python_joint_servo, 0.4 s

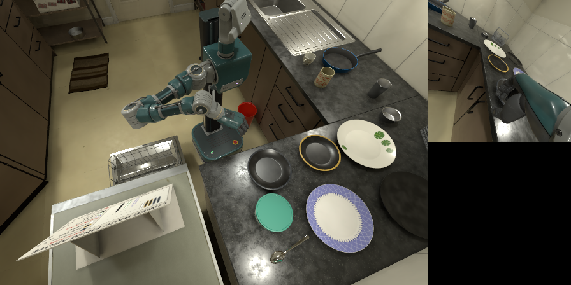R joints 80 77 -52 135 104 -61 9, 387 -117 987, 11 21 -97, 59 77 24, 26, tips 15 26 124, 21 67 125, 4 67 125, -12 67 122, -27 69 109. Torso joints 533. Base. Camera 769 -432 1729, -43 22 -88, 45 89 1
arm.servo_j([1.399, 1.344, -0.914, 2.351, 1.817, -1.059, 0.150])
arm.gripper.move(0.026)
arm.move_thumb(0.015, 0.026, 0.124)
arm.move_index(0.021, 0.067, 0.125)
arm.move_middle(0.004, 0.067, 0.125)
arm.move_ring(-0.012, 0.067, 0.122)
arm.move_little(-0.027, 0.069, 0.109)
torso.move(0.533)
base.move(0.000, 0.000, 0.000)

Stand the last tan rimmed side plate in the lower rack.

arm.servo_j([1.448, 1.007, -0.999, 2.351, 1.322, -1.074, 0.625])
arm.move_thumb(0.015, 0.027, 0.124)
arm.move_index(0.021, 0.068, 0.125)
arm.move_ring(-0.012, 0.068, 0.122)
base.move(0.000, 0.000, -0.001)
